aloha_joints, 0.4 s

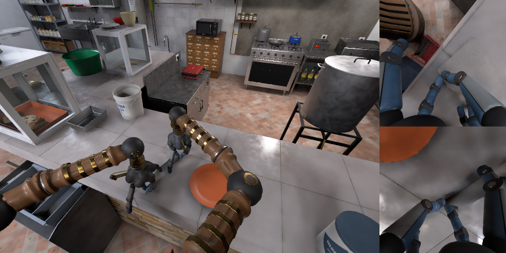R joints 70 79 -83 87 79 -97 -24, 683 -572 25, -1 0 -100, 77 64 -1, 0, tips 0 -3 178, 116 0 177, 3 14 181, -123 0 175. L joints -18 81 -81 69 -102 94 126, 562 -349 24, 0 0 -100, 77 64 0, 0, tips 0 7 179, 115 0 177, -1 -9 179, -115 0 177. Torso joints 434. Camera 88 -375 771, 70 -30 -65, -40 -92 -1
[-0.318, 1.409, -1.422, 1.206, -1.779, 1.649, 2.193, 0.00, 0.000, 0.007, 0.179, 0.115, 0.000, 0.177, -0.001, -0.009, 0.179, -0.115, 0.000, 0.177, 1.215, 1.382, -1.442, 1.512, 1.371, -1.690, -0.422, 0.00, 0.000, -0.003, 0.178, 0.116, 0.000, 0.177, 0.003, 0.014, 0.181, -0.123, 0.000, 0.175, 0.434]

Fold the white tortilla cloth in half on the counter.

[-0.323, 1.410, -1.422, 1.198, -1.778, 1.649, 2.192, 0.00, 0.000, -0.007, 0.171, 0.116, 0.000, 0.177, 0.000, 0.010, 0.167, -0.115, 0.000, 0.177, 1.217, 1.383, -1.441, 1.511, 1.371, -1.691, -0.425, 0.00, 0.000, 0.009, 0.170, 0.116, 0.000, 0.177, 0.000, -0.008, 0.167, -0.129, 0.000, 0.170, 0.434]
